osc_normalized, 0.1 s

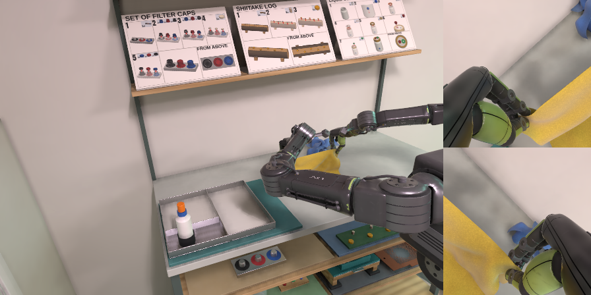R 652 -81 123, 19 -1 -98, 96 19 18, 0, tips 13 31 123, 23 45 124, 6 45 125, -10 43 56, -22 42 51. L 663 130 123, 19 0 -98, -97 11 -19, 0, tips 16 -37 124, 24 -48 125, 6 -42 122, -10 -43 56, -22 -42 51. Base. Camera -330 694 699, 88 -23 -41, -28 -95 -9

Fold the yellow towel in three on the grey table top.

[0.004, 0.000, 0.003, 0.000, 0.000, 0.000, 1.00, 0.000, 0.000, 0.000, 0.000, 0.000, 0.000, 0.000, 0.000, 0.000, 0.000, 0.000, 0.000, 0.000, 0.000, 0.000, 0.002, -0.003, 0.006, 0.000, 0.000, 0.000, 1.00, 0.000, 0.000, 0.000, 0.000, 0.000, 0.000, 0.000, 0.000, 0.000, 0.000, 0.000, 0.000, 0.000, 0.000, 0.000, 0.000, 0.000, 0.000]
